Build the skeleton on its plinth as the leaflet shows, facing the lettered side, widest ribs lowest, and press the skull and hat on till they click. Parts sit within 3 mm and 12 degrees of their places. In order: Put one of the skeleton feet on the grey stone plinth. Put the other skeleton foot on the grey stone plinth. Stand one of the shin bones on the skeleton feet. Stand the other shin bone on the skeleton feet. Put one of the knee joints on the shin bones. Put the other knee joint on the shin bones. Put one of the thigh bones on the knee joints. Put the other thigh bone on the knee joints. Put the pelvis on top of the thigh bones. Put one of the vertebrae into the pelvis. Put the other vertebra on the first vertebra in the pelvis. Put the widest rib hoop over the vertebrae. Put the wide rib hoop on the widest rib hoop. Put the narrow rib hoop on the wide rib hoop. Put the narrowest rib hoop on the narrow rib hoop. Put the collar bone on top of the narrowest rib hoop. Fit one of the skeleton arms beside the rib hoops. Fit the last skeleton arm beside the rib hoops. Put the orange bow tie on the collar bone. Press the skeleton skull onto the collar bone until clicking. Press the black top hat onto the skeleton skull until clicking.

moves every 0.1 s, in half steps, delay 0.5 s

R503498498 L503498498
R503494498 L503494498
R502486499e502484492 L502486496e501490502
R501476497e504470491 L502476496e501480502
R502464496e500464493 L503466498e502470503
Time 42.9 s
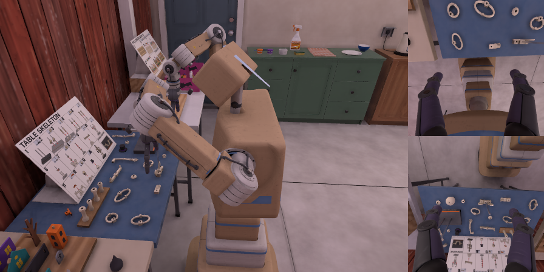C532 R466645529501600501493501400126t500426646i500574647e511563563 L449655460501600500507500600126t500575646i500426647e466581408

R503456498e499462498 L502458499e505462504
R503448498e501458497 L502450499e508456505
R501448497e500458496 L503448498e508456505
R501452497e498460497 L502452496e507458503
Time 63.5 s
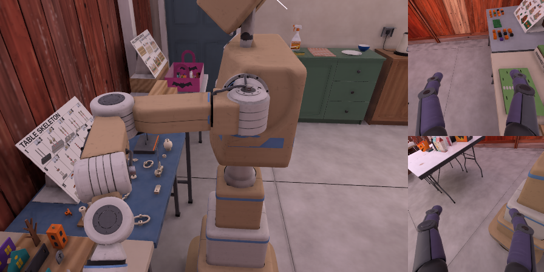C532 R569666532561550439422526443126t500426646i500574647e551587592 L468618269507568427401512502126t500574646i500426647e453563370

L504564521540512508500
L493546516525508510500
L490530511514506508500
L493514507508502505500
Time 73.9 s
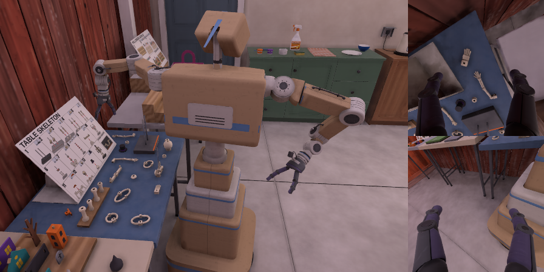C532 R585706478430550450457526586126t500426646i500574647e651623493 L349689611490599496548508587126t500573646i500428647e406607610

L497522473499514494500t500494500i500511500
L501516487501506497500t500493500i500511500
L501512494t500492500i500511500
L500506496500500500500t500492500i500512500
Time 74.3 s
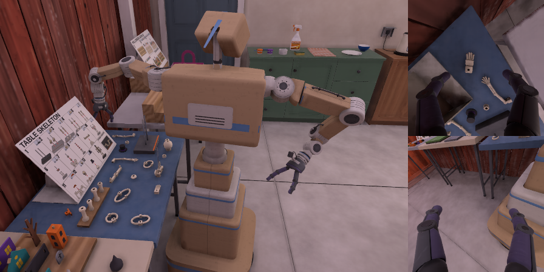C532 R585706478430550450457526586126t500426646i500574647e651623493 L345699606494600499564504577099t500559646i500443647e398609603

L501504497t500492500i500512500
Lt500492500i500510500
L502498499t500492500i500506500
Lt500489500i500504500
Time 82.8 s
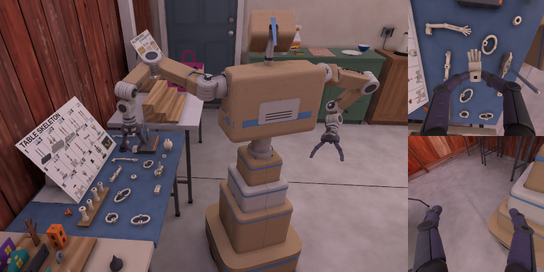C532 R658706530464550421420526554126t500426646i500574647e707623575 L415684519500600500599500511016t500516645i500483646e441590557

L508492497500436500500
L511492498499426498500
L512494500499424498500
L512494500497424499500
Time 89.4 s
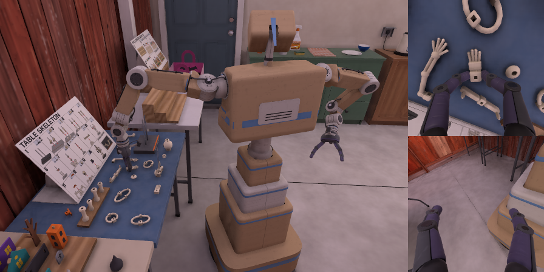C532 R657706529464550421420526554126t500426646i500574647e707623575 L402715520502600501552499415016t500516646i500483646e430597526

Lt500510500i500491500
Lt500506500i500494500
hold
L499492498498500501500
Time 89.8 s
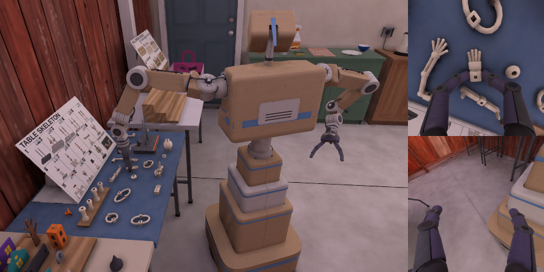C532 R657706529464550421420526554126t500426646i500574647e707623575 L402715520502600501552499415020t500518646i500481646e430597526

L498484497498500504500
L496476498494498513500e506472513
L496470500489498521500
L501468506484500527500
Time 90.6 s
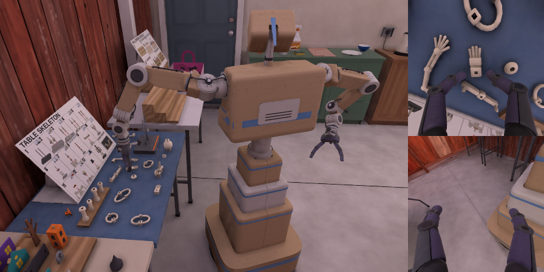C532 R657706529464550421420526554126t500426646i500574647e707623575 L401712520495600497553500415038t500528646i500473646e431593527

L505496497488500519500
L501506497493500511500
L502506499497500507500
L502504499498500504500
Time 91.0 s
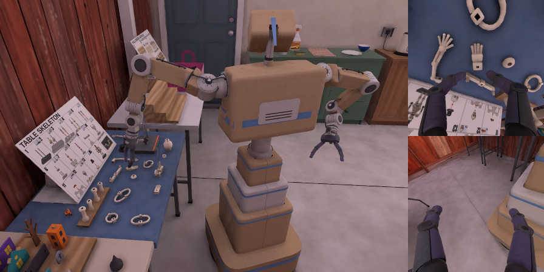C532 R657706530464550421420526554126t500426646i500574647e707623575 L402707521473595483553500415038t500528646i500473646e435586539

L501502497e504512518
L500502500
hold
hold
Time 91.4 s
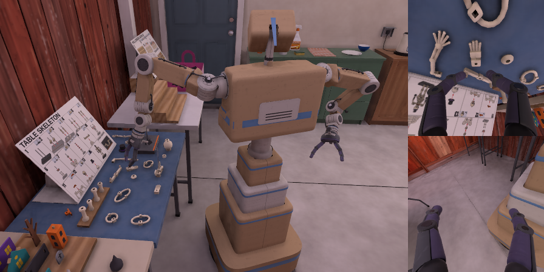C532 R657706529464550421420526554126t500426646i500574647e707623575 L403706521460589476553501415038t500528646i500473646e437589547

hold
L499508498e507518522
L499520498e513534544
L502526499e515544547
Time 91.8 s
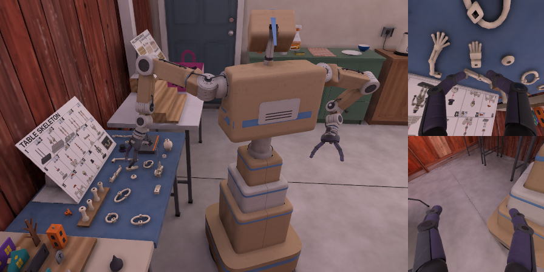C532 R658706529464550421420526554126t500426646i500574647e707623575 L403707521459588475553501415038t500528646i500473646e437590550

L502526499500500500500e513542536
L502520496e510532524
Re500498500 L501514497e510526520
L502510499e507520515
L502508499e505514508
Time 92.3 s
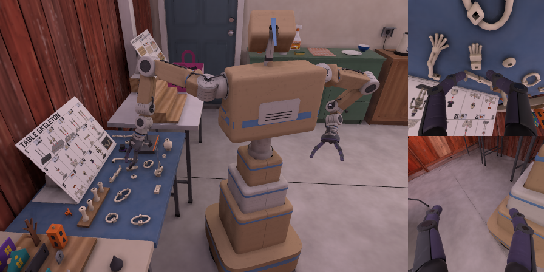C532 R657706529464550421420526554126t500426646i500574647e707623575 L403709521460588475553501415038t500528646i500473646e438594554

hold
hold
Li500500501
hold
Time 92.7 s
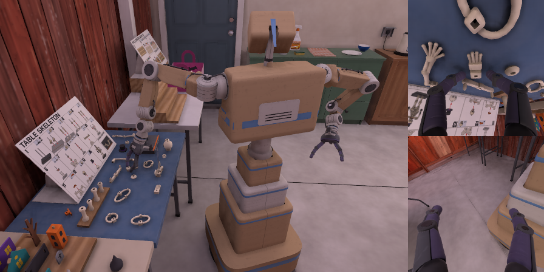C532 R657706529464550421420526554126t500426646i500574647e707623576 L403715521460588475553500415038t500528646i500473646e441602561

Lt500495500i500504500
L497502499i500505500
Lt500495500
Lt500495500i500505500
L498502501t500495500i500504500
Lt500495500i500504500
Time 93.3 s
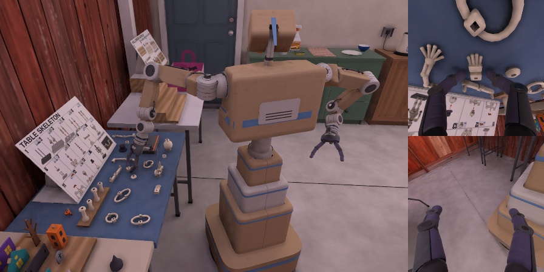C532 R658706529464550421420526554126t500426646i500574647e707623575 L403715521459588475553500415037t500527646i500473646e442603562

Lt500495500i500504500
Lt500495500i500504500
Lt500495500i500504500
Lt500499500i500501500
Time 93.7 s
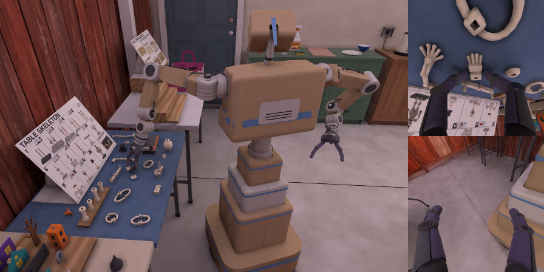C532 R658706529464550421420526554126t500426646i500574647e707623575 L403715521460588475553500415027t500522646i500478646e442604562

Lt500493497i500509497
L498502501t500486494i500519492
L498488501t500482492i500525489
L499470503i500524489
L504446510500506500500t500488496i500517493
L508428521498512501500t500493498i500510497
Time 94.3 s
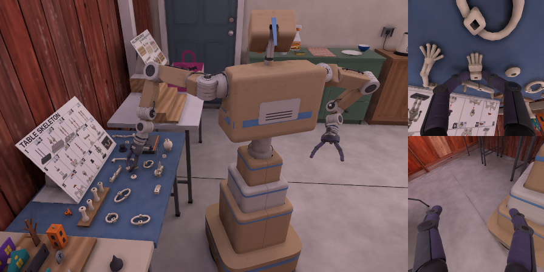C532 R658706529464550421420526554126t500426646i500574647e707623575 L403715521460588474553500415020t500518647i500482647e442603562

L514420541498516504500t500492497i500512496
L519422557497518507500t500490496i500514494
L522424566496520509500t500488495i500517493
L525424570496520509500t500486494i500520491
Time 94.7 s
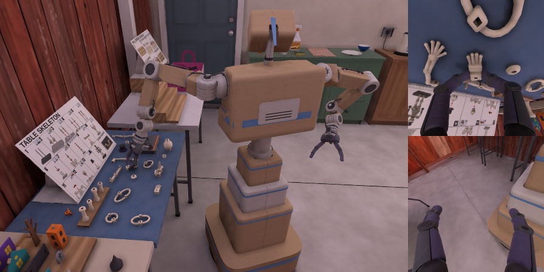C532 R657706529464550421420526554126t500426646i500574647e707623575 L403713521460588475553501415016t500516645i500484646e442601562

L528422567497520507500t500485493i500522490e595448549
L529424565498522504500t500483493i500524489e603458549
L529422562498522501500e595446523
L530422559501522497500e584438502
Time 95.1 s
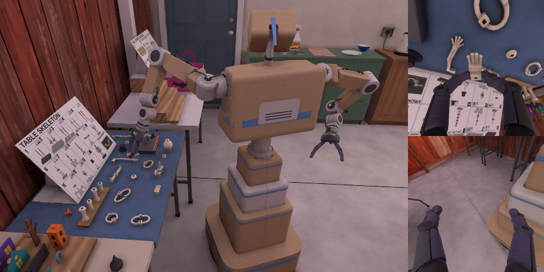C532 R658706529464550421420526554126t500426646i500574647e707623575 L405697530455587479543501410017t500517646i500483646e450586568

L526424561502522492500e576440490
L522432569501524487500e563446480
L510456576501522487500
L501482577501520490500
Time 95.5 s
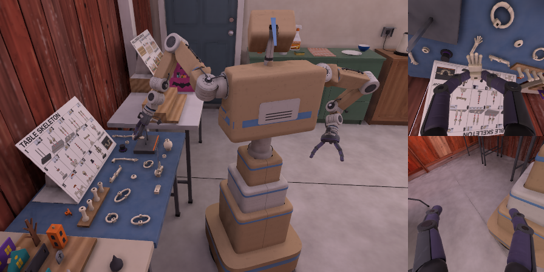C532 R658706529464550421420526554126t500426646i500574647e707623575 L411680546447584485528500404016t500516645i500484646e470574579

L494502563500516493500t500486495i500521491
L493510545501512494500t500492497i500514495
L495512526501508497500t500493498i500511496
L497512514
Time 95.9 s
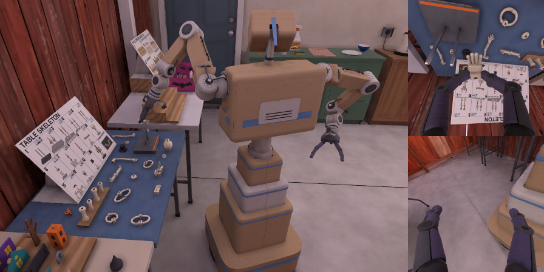C532 R658706529464550421420526554126t500426646i500574647e707623575 L417664560449586494511500401016t500516645i500484646e487561577

L497510507503502501500e502518515
L498508501t500492497e505520516
L499504498
hold
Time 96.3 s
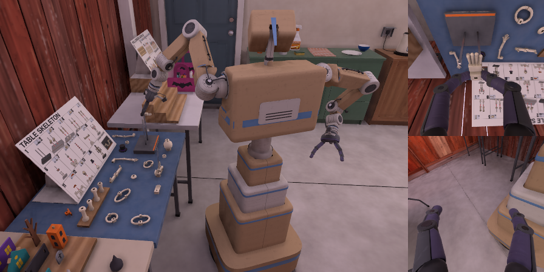C532 R658706530464550421420526554126t500426646i500574647e707623575 L417663574454589500499500400016t500517646i500484646e488561577

hold
hold
hold
hold
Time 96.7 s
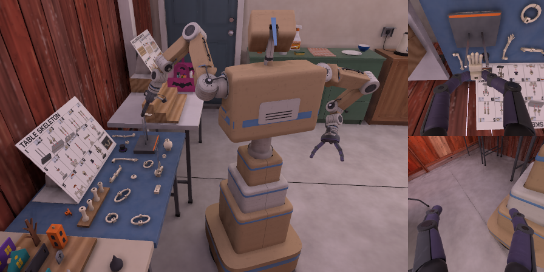C532 R658706529464550421420526554126t500426646i500574647e707623575 L416665577454589502497500400017t500517646i500483646e489565580

L498500497
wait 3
L499498510
L501500521
L502500522
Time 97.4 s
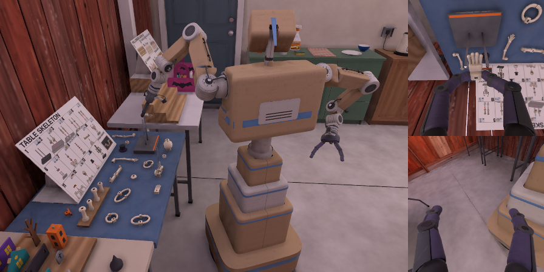C532 R658706529464550421420526554126t500426646i500574647e707623575 L416666577454589502497501400017t500517646i500483646e489565580

L502502518497500499500
L499504510
L499504503
L499504498
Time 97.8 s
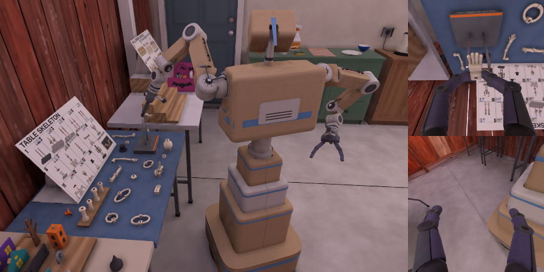C532 R658706529464550421420526554126t500426646i500574647e707623575 L416666579454589502497501400017t500517646i500483646e489566581

L499502498
L499502498
L499504498
L498506497
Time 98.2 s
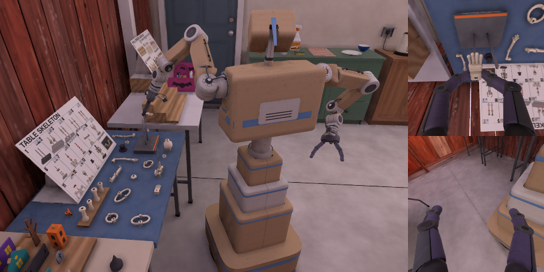C532 R658706530464550421420526554126t500426646i500574647e707623575 L417667582454589501497499400017t500517646i500483646e490567582

L498506497
L499506498
L498506497
hold
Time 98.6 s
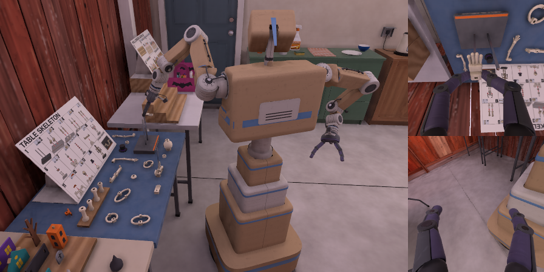C532 R658706529464550421420526554126t500426646i500574647e707623575 L417668582454589501497499400017t500517646i500483646e490568583

hold
hold
L499514498502500499500
L499532498
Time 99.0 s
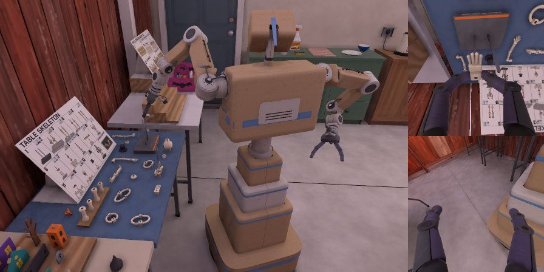C532 R658706530464550421420526554126t500426646i500574647e707623575 L417670582454589501497499400017t500517646i500483646e489569583

L498548497
L498558497503502501500e490556525
L498560497e493560526
L501560497500500500500t500491497i500514495
L501560497t500493497i500511496
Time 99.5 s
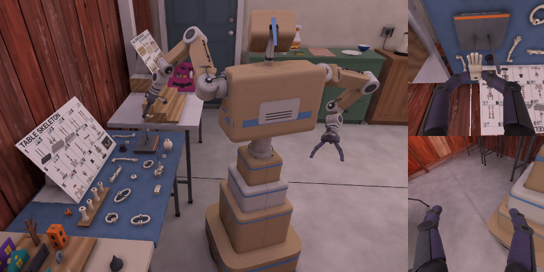C532 R658706529464550421420526554126t500426646i500574647e707623575 L417671582455589501497500400017t500517646i500483646e489570584

L499560498
L499560498t500491497i500514495
L501558497t500489496i500517493e501566513
L501552497t500493498i500511496e505564511
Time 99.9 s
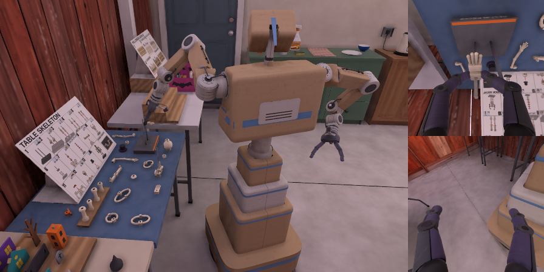C532 R658706530464550421420526554126t500426646i500574647e707623575 L416683582455589502496501400017t500517646i500483646e486581588

L501544497
L499532498
L499524498
L501516497
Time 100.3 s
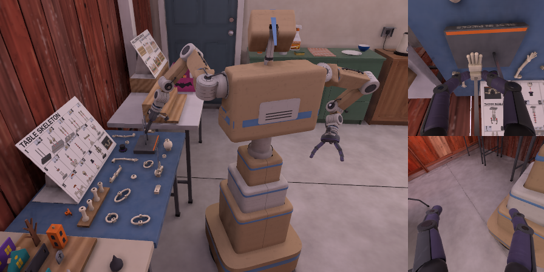C532 R658706530464550421420526554126t500426646i500574647e707623575 L416697582455589502497500400017t500517646i500483646e484592591

L499508498
L498502497
Lt500492497i500513495
Li500511496
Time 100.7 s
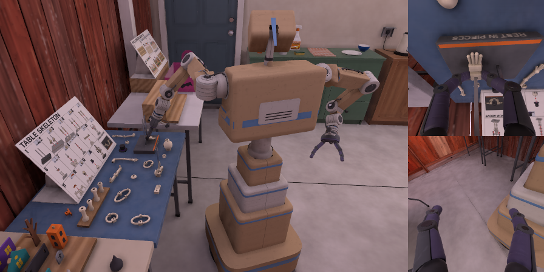C532 R658706529464550421420526554126t500426646i500574647e707623575 L417707582455589502497500400017t500517646i500483646e484603593

Lt500491497i500514495
Lt500493497i500512496
L499500498t500498499i500504499
Lt500501500i500499500
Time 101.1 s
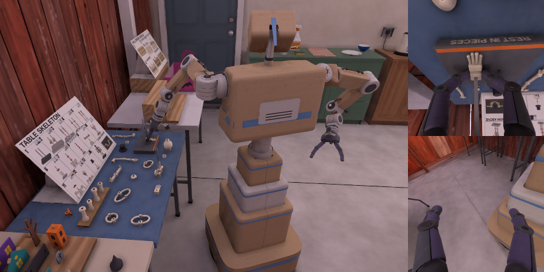C532 R658706529464550421420526554126t500426646i500574647e707623575 L417709582455589502497500400017t500517646i500483646e483605593

Lt500503500i500497500
Lt500505500i500495500
Lt500507500i500494500
Lt500507500i500494500
Lt500506501i500494501
L501498497t500505501i500495501
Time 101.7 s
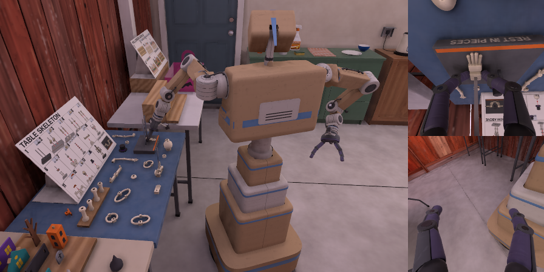C532 R658706529464550421420526554126t500426646i500574647e707623575 L417709582455589502497500400019t500518646i500482646e483605593

L510488496501500497500i500497501
L521476496500502496500t500496499i500506499
L531462490500504488500t500490497i500514496
L541456475496504479500t500485496i500521493
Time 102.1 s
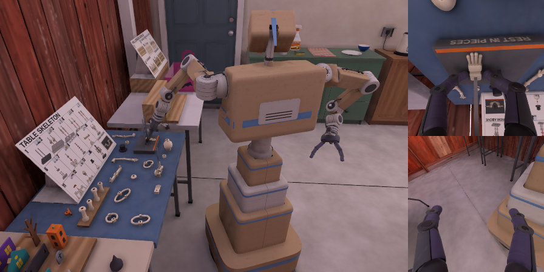C532 R658706529464550421420526554126t500426646i500574647e707623575 L417709582455589502497500400030t500524645i500477646e483605592

L542458450494506464500t500502501i500497501e469450484
L539466433492508453500i500490503
L527474438493506455500
L518482446494506464500
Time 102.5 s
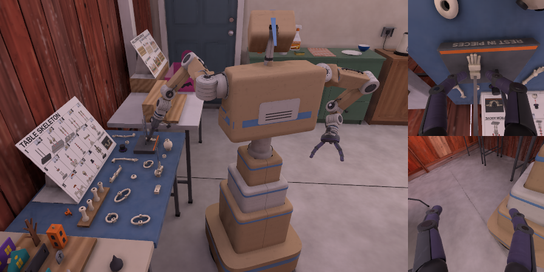C532 R658706529464550421420526554126t500426646i500574647e707623575 L420706582457590502496500400031t500525646i500477646e485602593

L511490460496504474500
L505498474497502483500
L500504486
L500506493
